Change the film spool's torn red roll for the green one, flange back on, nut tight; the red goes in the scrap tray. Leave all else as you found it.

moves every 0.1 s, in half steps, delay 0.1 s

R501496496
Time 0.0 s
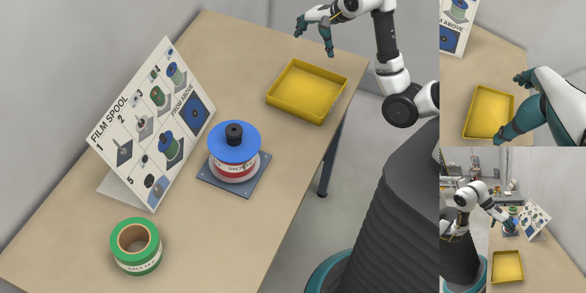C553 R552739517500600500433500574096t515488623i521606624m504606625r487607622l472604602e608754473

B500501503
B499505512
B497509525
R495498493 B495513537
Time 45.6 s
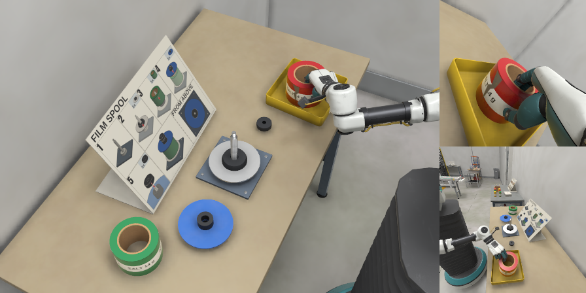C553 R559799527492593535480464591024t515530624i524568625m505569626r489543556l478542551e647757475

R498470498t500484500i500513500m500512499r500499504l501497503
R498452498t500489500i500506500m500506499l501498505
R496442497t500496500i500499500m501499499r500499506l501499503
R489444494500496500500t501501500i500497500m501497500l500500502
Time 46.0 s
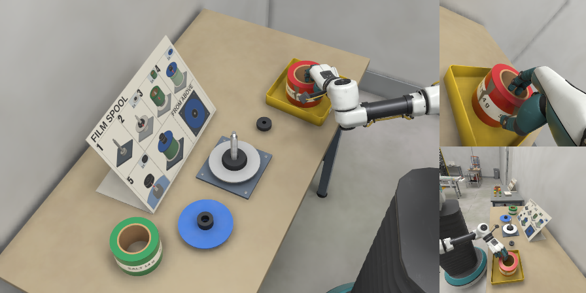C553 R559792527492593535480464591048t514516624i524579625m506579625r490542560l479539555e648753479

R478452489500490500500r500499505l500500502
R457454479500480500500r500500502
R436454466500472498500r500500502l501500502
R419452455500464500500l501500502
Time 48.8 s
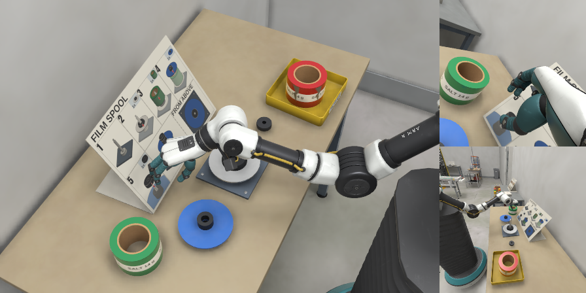C553 R455772427465593491409464477044t515517624i524576625m506577625r490541566l479539559e568755421

R466532419500486502500
R474530429500490500500
R478526436500492500500
R484522450500492502500
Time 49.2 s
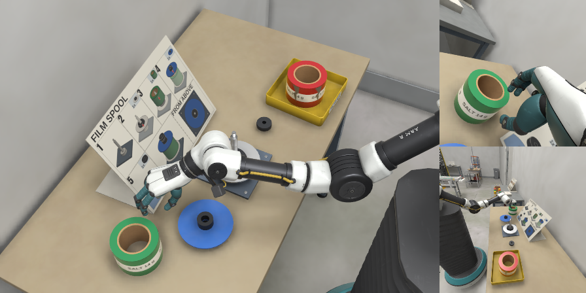C553 R447779411467593488412464468044t515517624i524576625m506577625r490541566l479539559e563749415

R490520459500494502500
R493514474
R498508481500498500500
R500502490
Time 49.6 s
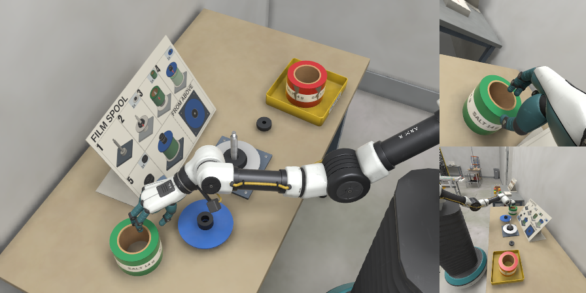C553 R445784404467593486414464465044t515517624i524576625m506577625r490541566l479539559e560745412

hold
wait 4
R504496499
hold
hold
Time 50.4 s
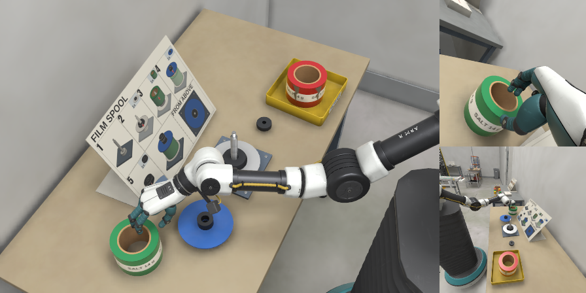C553 R445784403467593486414464465044t515517624i524576625m506577625r490541566l479539559e560745412

hold
R504504499
R506512499502500500500
R506528499
R503536496
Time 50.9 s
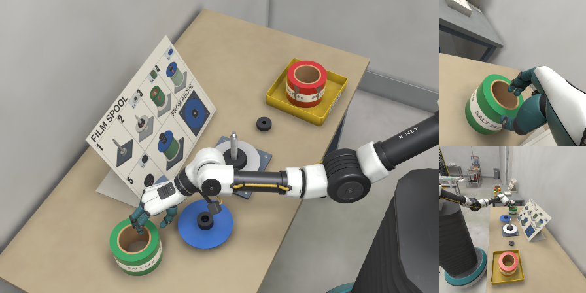C553 R445786404467593486414464465044t515517624i524576625m506577625r490541566l479539559e560745412

R502542498
R500542498
R502538498
R502528498
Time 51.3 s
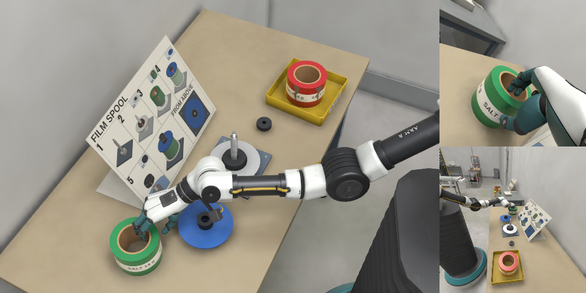C553 R446795404467593487414464464044t515517624i524576625m506577625r490541566l479539559e560744413

R502518498
R502510498
hold
hold
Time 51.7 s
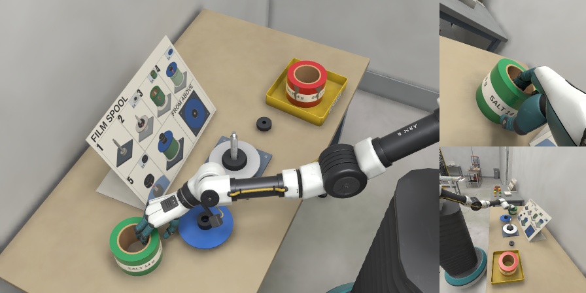C553 R445800404466593487414464464044t515517624i524576625m506577625r490540566l479539559e558743414

Rt500504500i500495500m500495500
hold
Rt500504500i500495500m500495500
Rt500503500i500495500m500495500
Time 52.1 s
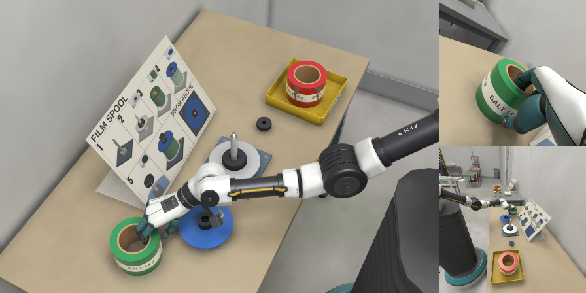C553 R445800404466593487414464464037t515520624i524572625m506573625r490541566l479539559e558743414

Rt500503500i500495500m500495500
Rt500503500i500495500m500495500
Rt500503500i500495500m500495500
Rt499503500i499500500m500495500
Rt499503501i500501500m500501500
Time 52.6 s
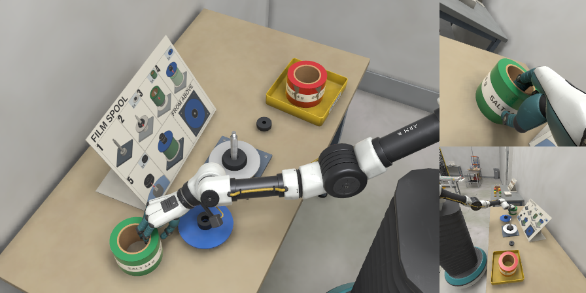C553 R445800404466593487414464464028t516524624i524567626m506567625r490540566l479539559e558743414

Rt500503500i500496499m500498499
Rt502516495i499489497m499491496r500500498l500500498
Rt503531488i498481494m499483493r500500497l501500497
Rt505540480i497476491m499478490
R505490497m499479490r500500497l501501497
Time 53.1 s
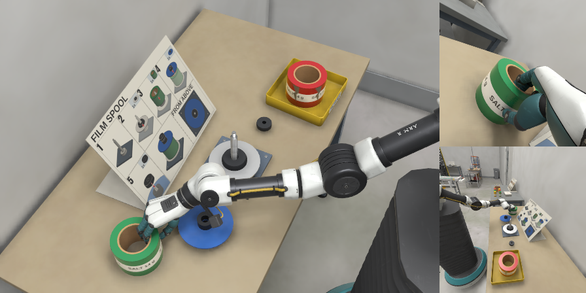C553 R445800404466593487414464464021t515529624i524565625m506565625r490541564l478539558e558743414

R504478499t505539480i496476491m498478490r500500497
R507464504m497478489l501501498
R511450515500498502500t507540480i495478491r500501497l500500498
R525440530500494502500
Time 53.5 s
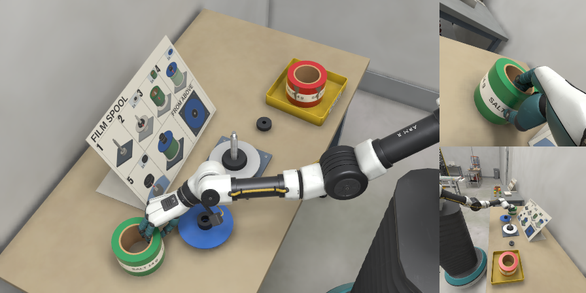C553 R446798404468594487413465464019t513529624i525563625m505564625r490541561l479540555e560745414

R535426546499492504500t508541479r500501497l500500498
R545418558499490504500
R550414565498490502500
R555418571498488502500t508541479r500501498l500501499
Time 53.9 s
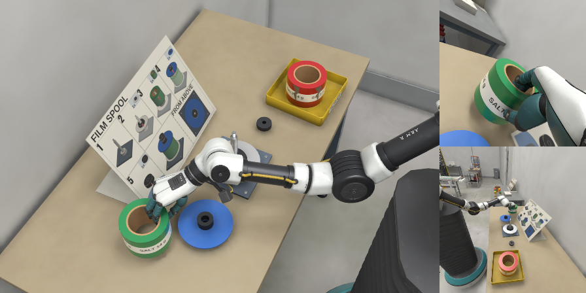C553 R453785413468594485415465460019t513529624i526563625m506564625r490542558l479540552e566753417

R556420573500486502500
R560426576500486502500
R560430576498486502500
R563436578498486502500
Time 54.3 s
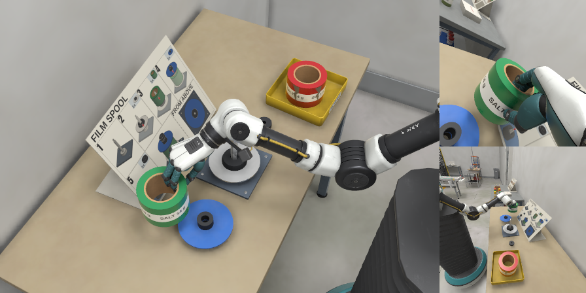C553 R464771428469594483419465453019t513529624i526563625m506564625r490542556l478541551e571757429

R565440581498486502500
R569446582498486502500
R571450582498484502500
R572458584500484502500t509541479i495478490r500501500l500501499
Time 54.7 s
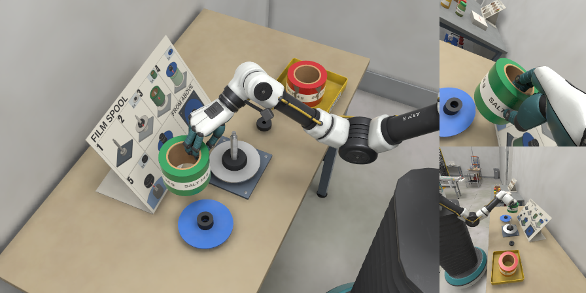C553 R478760445471594480424465445019t513529624i526563625m506564625r490542556l478541551e577758450

R570464584498486502500
R569474580498486500500
R565480573498486502500
R556488563498488502500
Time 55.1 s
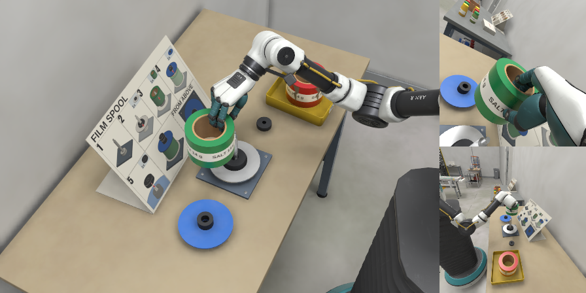C553 R493754462474594477430465438019t514529624i526562625m506563625r490543556l478542551e590752473

R548494553498490502500
R538498543498492502500
R532502533498494502500
R522502521500496502500
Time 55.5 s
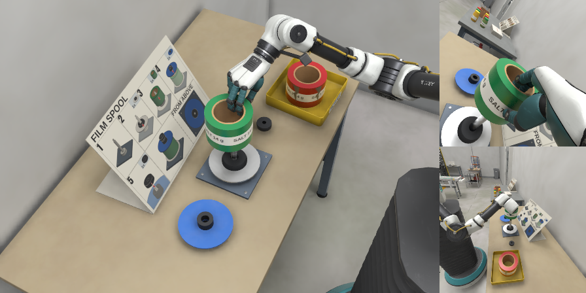C553 R503754474475594475435465433019t514529624i526562625m506563625r490543556l478542551e602744487

R516502513
R507496504498498502500
R504494499t509541479i494477490
hold
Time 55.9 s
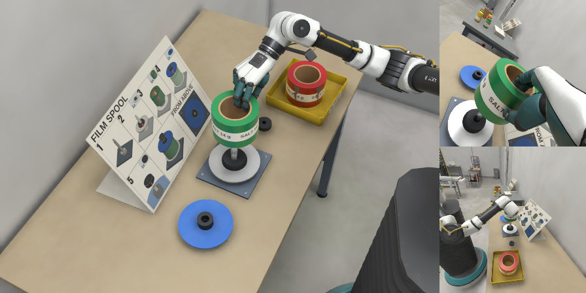C553 R506756478476594474437465431019t515529624i526562625m506563625r490543556l478542551e605741490

hold
Rt505541479i501478491m500481490
R503498496502500502500t499540479m501485492
R502506492507500507500t495540480i503478491m501488494
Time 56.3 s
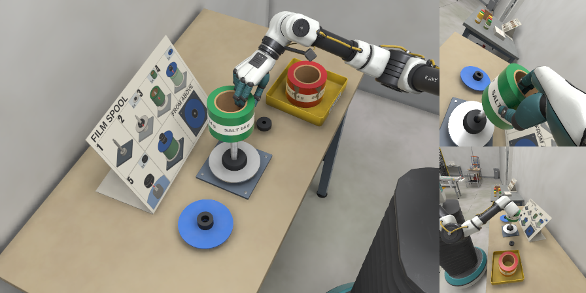C553 R506756478476593474437464431016t525529623i517563625m504557623r490543556l478542551e605741490

R502520488509500508500
R502534490t494541480i500477491
R503550496
R502560498t497540479m498483490
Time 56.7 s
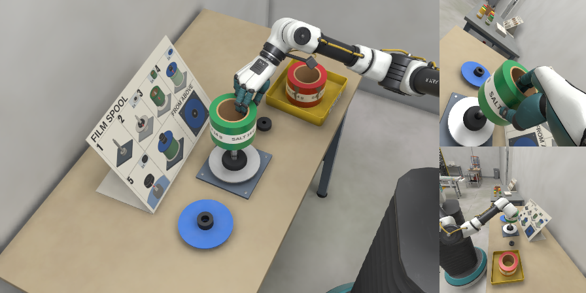C553 R506761477473594478438466430018t520529624i521563625m507561625r490543556l478542551e607744489

R502564498
R503562496t502539480m499479488
R501554496
R503548496
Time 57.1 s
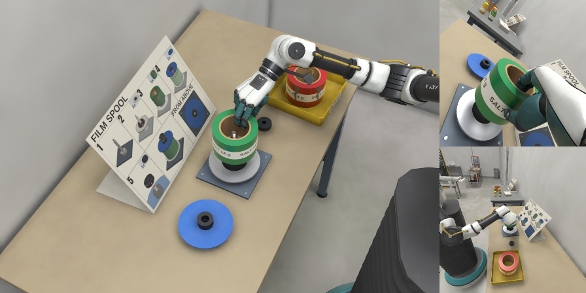C553 R506776477473594478438466430019t513529623i521562625m507564626r490543556l478542551e608749484

R503540496t507540481i498481492
R502534498t513539482m493477488
R502528498t518538482i498484493m493476487
R502522498
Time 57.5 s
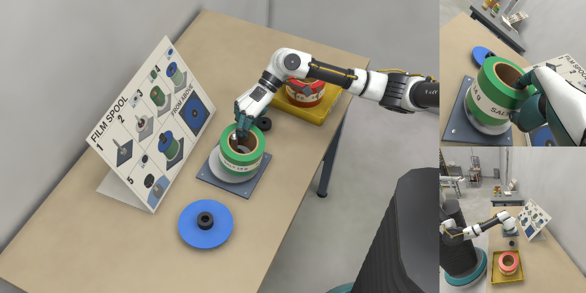C553 R506786477473594478438465430016t504531622i522558624m512565626r490543556l478542551e607753481

R504518499t519539481m495474486
R504520501
R500506498i499479490m500477487r499500500
Rt505540480m500480488
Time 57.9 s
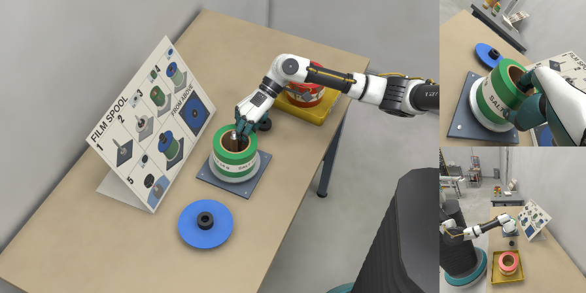C553 R506791477473594478438465430018t517529624i521563626m505562625r490543556l478542550e607754479

R501498496
hold
Rt502540480i500478491
R501500496500500500500t501531488i500482494m499484492
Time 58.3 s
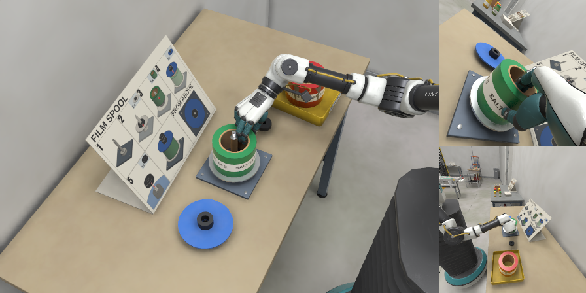C553 R506791477473594478438466430018t518529624i520563625m507562625r490543556l478542550e607754479

Rt500511497i500494498m500494498
R501498496t500499500i498501500m500501500
Rt500497500i499503500m500503500
R502494498t500495500i499504500m500504500
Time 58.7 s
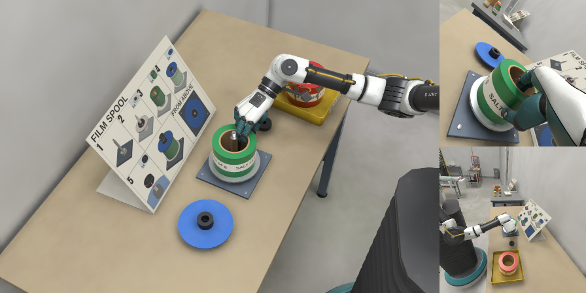C553 R506791477474594478438466430020t518528624i521564625m507563626r490543556l478542550e606755479

R502482498496498497500t499487500i501514500m500514499r500498503l500498504
R500466500493496493500t498489500i502515499m499514499r500497504l500499503
R498444498t498494501i502507500r500499505l501498506
R497424493i502500500m499508500r500499503l501499502
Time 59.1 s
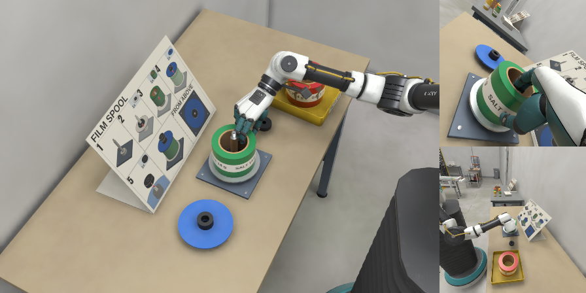C553 R506788477476594476438466430042t517518624i521576625m507572625r490541558l478540553e605753480

R497414485m500506500l501498503
R495418474502500498500t499501500m501503501r500500502l501499503
R486440448506500493500m501499501r500500502
R474462419510498492500m500497501r500500502
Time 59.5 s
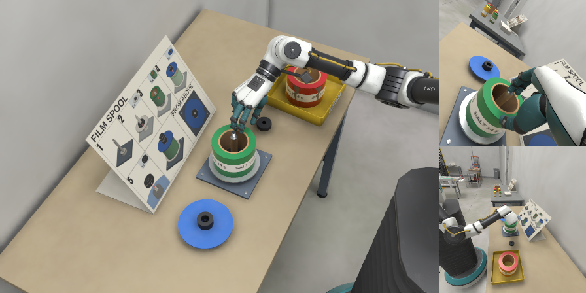C553 R506773475477594475437467430047t516517625i523576625m506580625r490540562l479539557e604749483

R464488399512496490500m500497500r500500502l500500501
R457508391513494488500r500500502
R455524393513492488500r500500502l500501501
R454532397514490491500
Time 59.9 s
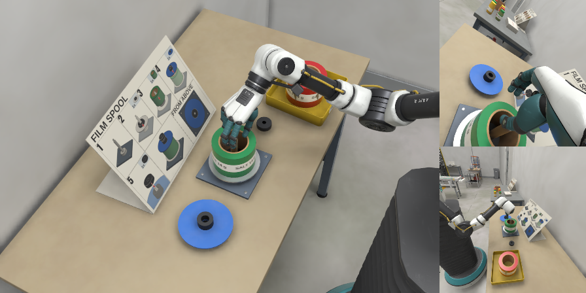C553 R499770457485597482437476426045t515517625i523576625m506577625r490540565l479538559e590757466

R455540401514488491500
R454546405514486491500
R457548413514484493500
R459546422511484494500
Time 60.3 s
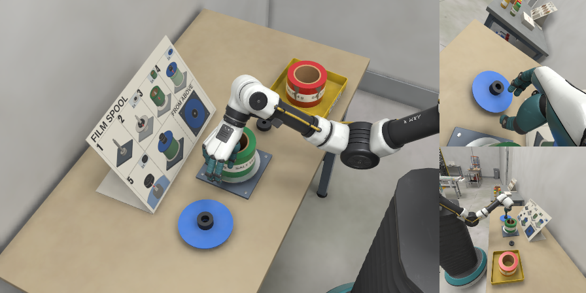C553 R489779436494599490442488419044t515517625i523576625m506577625r490540566l479539560e575759441

R465544433511486496500
R471540445509488496500
R478532459507490497500
R482526468506492499500
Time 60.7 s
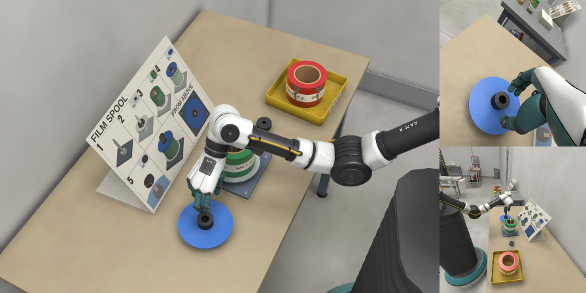C553 R481789423499600497451497413044t515517625i523576625m506577625r490540566l479539560e566753428

R488520477504494501500
R493512486
R497504493
hold
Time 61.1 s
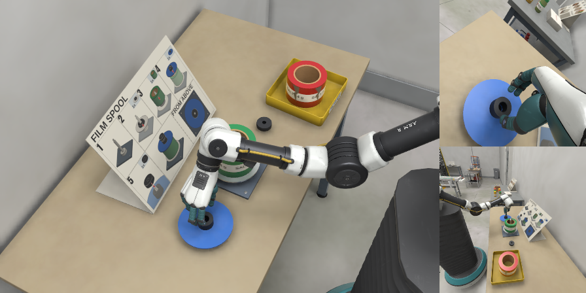C553 R478794418500600500455500411044t515517625i523576625m506577625r490540566l479539560e563749424

hold
R500504498t500494500i501506500m500506500
R500514498502500498500t500493500i501507500m500507500
R500524498
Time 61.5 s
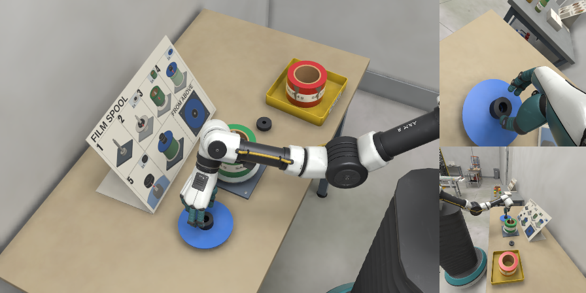C553 R477795418500600500455500411050t515515625i524579625m506580625r490540566l479539560e563749424

R500530498
R502530498
R502526498
R502518498500500502500
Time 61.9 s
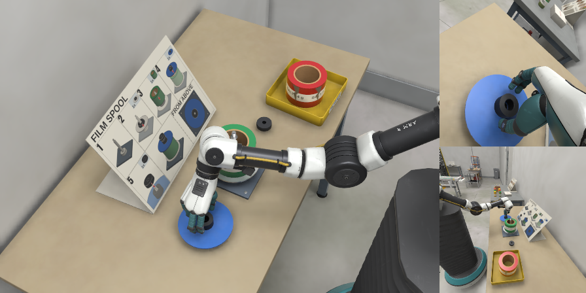C553 R477802418501600500455501411058t515511625i524583625m506583625r490540566l479539560e562749424

R500510498
R500504498
hold
hold
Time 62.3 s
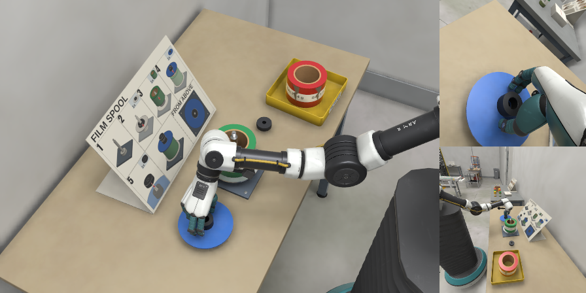C553 R477805418500600500455500411058t515511625i524583625m506583625r490540566l479539560e562749425

hold
Rt500507500i500495500m500495500
hold
Ri500495500m500495500
Rt500504500i500495500m500495500
Rt500504500i500495500m500495500
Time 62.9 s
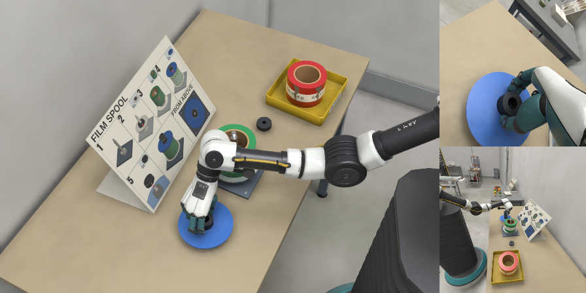C553 R477805418500600500455500411046t515517625i524578625m506578625r490540566l479539560e562749425

Ri500495500m500495500
Rt500499500i500495500m500495500
Ri500495500m500495500
Ri500495500m500500499
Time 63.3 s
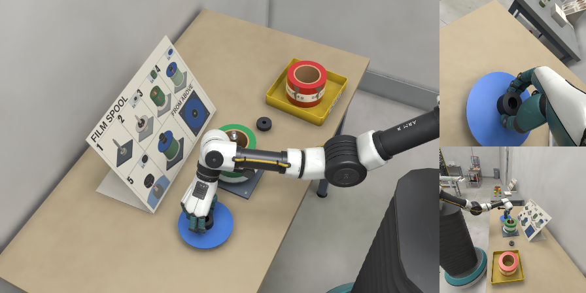C553 R477805418500600500455500411040t515518625i524572625m506573626r490540566l479539560e562749425

Rt501518497i499493499m500493498r500500499l500500499
Rt503536489i498487496m499486495r500500497l500500497
Rt504539487i498485495m499483494l501500497
R503490496t503533490i498486496m499485495r500500497
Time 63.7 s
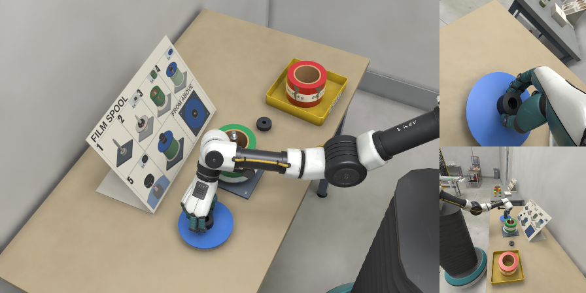C553 R477805418500600500455500411036t515521624i524570625m506572625r490540564l478539558e562749425

R503478496t503533489i498484495m500483494r500500497l501501498
R504460501500502500500t503535488i497482495m500482494l501500498
R508442512500506500500t504540485i497480494m500480492r500500497l500500498
R516424524500510500500t505543482i497478493m500478491l500500498
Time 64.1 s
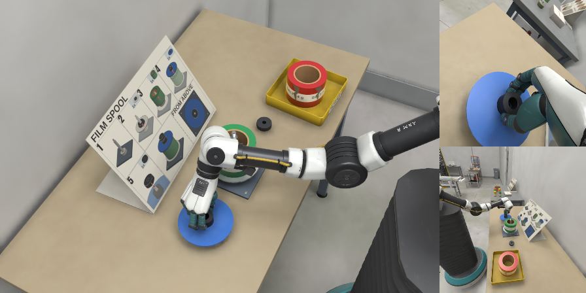C553 R478800419500600500454500411035t515521624i524570625m505572625r490540561l479540555e563749424

R521410535500514500500t505545480i497477492m500477490r500501497l500500498
R523400546500518500500l500501498
R526400554500520498500r500501498l500501498
R529404559500520498500
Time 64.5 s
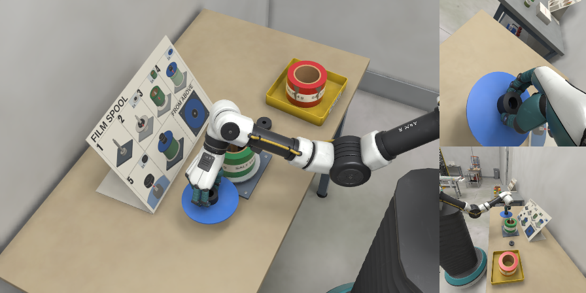C553 R482782427500600500445500417035t515521624i524570625m506572625r490541558l479540553e566753428

R529408565500520500500t504544481r500501498l500501499
R532414572500520500500
R533420578500520500500
R532436580500520498500
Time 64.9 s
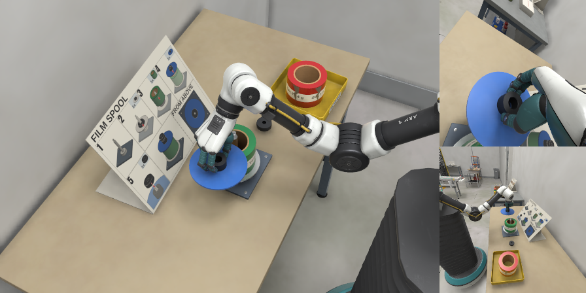C553 R488765441500600500433500426035t515521624i524570625m506572625r490542556l478542551e568753438

R532452580500518498500
R529470576500516500500
R525486568500512500500
R521500555500508500500
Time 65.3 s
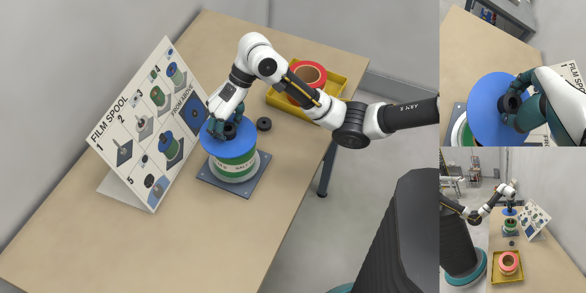C553 R494757458500600500424500435035t515521624i524570625m506572625r490542556l478542551e572752454

R515508544500506500500
R512510529500504500500
R509508518
R505504507
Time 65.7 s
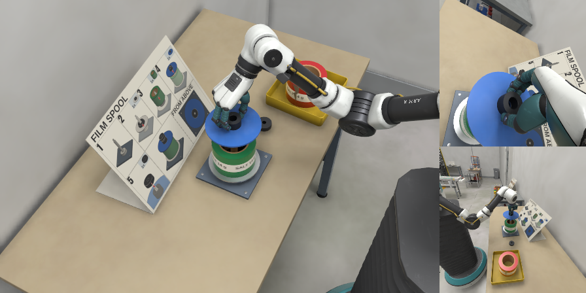C553 R497759467500600500422500438035t515521624i524570625m506572625r490542556l478542551e578751463

R502500500
hold
hold
hold
R502502498
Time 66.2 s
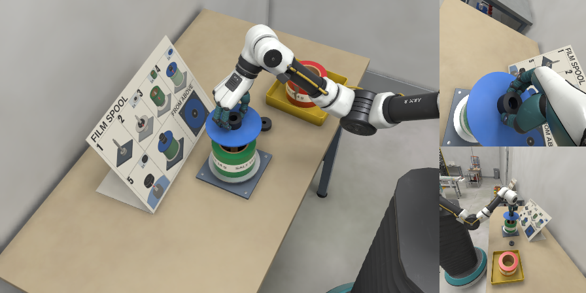C553 R497760468500600500422500438035t515521624i524570625m506572625r490542556l478542551e579751464

R502512498
R502526498
R501534496
R501538496
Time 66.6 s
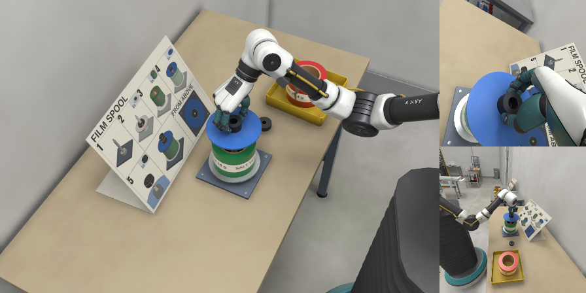C553 R497765468500600500422500437035t515521624i524570625m506572625r490542556l478542551e580753464

R503538496
R502532498
R502528498
R502522498
